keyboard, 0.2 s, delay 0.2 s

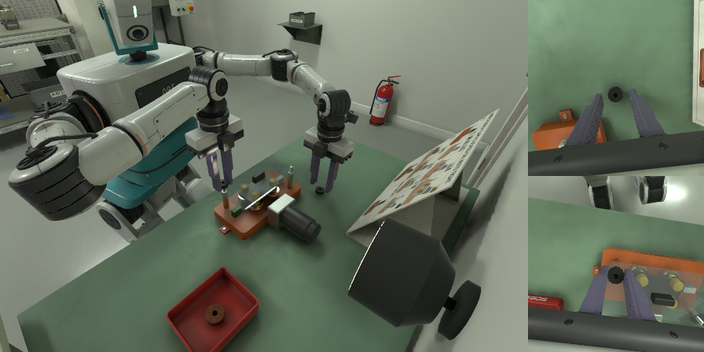R -111 452 522, 0 100 0, 69 0 73, 26. L 170 535 610, 0 100 0, 70 0 -71, 44. Base. Camera 575, -1 64 77, 100 1 0

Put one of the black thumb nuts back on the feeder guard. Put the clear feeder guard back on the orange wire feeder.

R> f1 x7
